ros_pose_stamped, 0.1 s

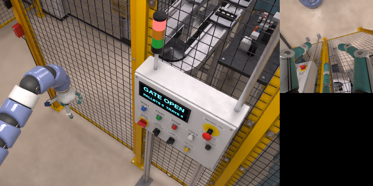R 383 543 1281, 3 5 -100, 1 100 5, 77, tips 0 -53 146, 38 22 147, -38 22 147. Camera 579 -243 2390, 10 59 -80, 99 -16 1
pose: {position: {x: 0.3825, y: 0.5428, z: 1.2813}, orientation: {x: 0.006, y: 1.000, z: 0.025, w: 0.017}}
gripper: {position: 0.0775}
thumb: {thumb_x: 0.0000, thumb_y: -0.0528, thumb_z: 0.1465}
index: {index_x: 0.0378, index_y: 0.0219, index_z: 0.1466}
middle: {middle_x: -0.0378, middle_y: 0.0219, middle_z: 0.1466}

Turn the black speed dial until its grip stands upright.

pose: {position: {x: 0.3986, y: 0.5392, z: 1.2572}, orientation: {x: 0.016, y: 0.997, z: 0.064, w: 0.045}}
gripper: {position: 0.0601}
thumb: {thumb_x: 0.0000, thumb_y: -0.0429, thumb_z: 0.1465}
index: {index_x: 0.0308, index_y: 0.0177, index_z: 0.1466}
middle: {middle_x: -0.0308, middle_y: 0.0177, middle_z: 0.1466}
